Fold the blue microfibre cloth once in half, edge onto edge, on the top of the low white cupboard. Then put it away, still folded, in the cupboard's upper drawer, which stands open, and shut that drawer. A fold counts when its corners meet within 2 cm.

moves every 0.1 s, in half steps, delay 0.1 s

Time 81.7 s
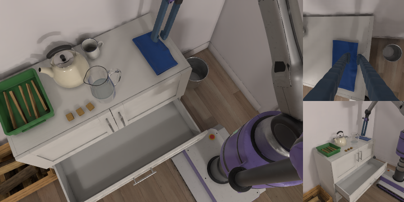C569 R510783456478597489586525545030e566601402

R527490512497500503500
R518494509499500503500
R510496505
hold
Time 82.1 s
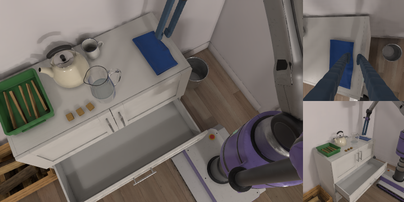C569 R515781459476596487585528545030e572601404

hold
hold
R497500503500498500470
R490502507
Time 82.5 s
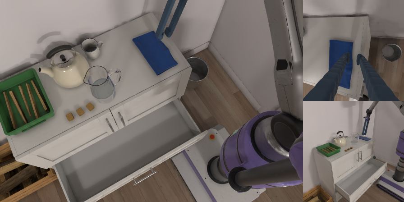C569 R515781459476596487585527545029e571602404

R484508509500496500500
R484512509501494502500
R485512505501494502500
R489512499501496502500
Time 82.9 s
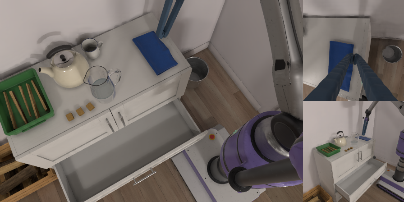C569 R512783462476596486583528548000e570605406

R491510497501498502500
R495508497
hold
R499498498
